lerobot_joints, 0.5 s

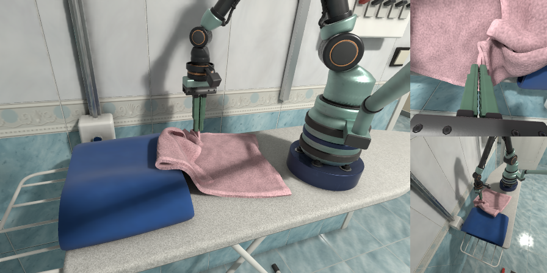R joints -11 19 125 36 57, 333 65 951, -1 0 -100, 71 70 -1, 2. Camera 69 610 1244, 36 -81 -47, -90 -43 5
{"j1.pos": -11.1, "j2.pos": 18.6, "j3.pos": 125.5, "j4.pos": 36.4, "j5.pos": 56.6, "grip.pos": 3}

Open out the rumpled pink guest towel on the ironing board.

{"j1.pos": -13.9, "j2.pos": 17.1, "j3.pos": 112.6, "j4.pos": 50.7, "j5.pos": 65.2, "grip.pos": 0}
